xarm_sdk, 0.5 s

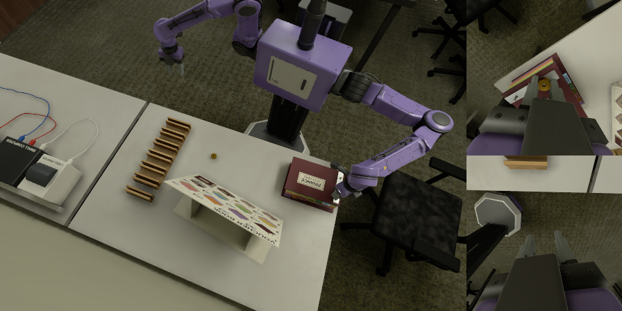R 299 -471 202, 0 0 -100, 37 -93 0, 42. L 414 388 98, 0 0 -100, 84 -54 -1, 25. Base. Camera 886 173 1048, -38 -22 -90, -52 86 1
right.set_servo_cartesian([299.1, -471.4, 201.6, -179.8, 0.2, 21.8])
right.set_gripper_position(382)
left.set_servo_cartesian([413.7, 387.5, 98.3, -179.7, -0.1, 57.4])
left.set_gripper_position(228)
base.move(0.0, 0.0, 0.0)

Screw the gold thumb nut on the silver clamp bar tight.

right.set_servo_cartesian([299.3, -471.4, 201.6, -179.8, 0.2, 21.8])
left.set_servo_cartesian([415.0, 387.5, 98.1, -179.7, -0.1, -18.8])
left.set_gripper_position(2)
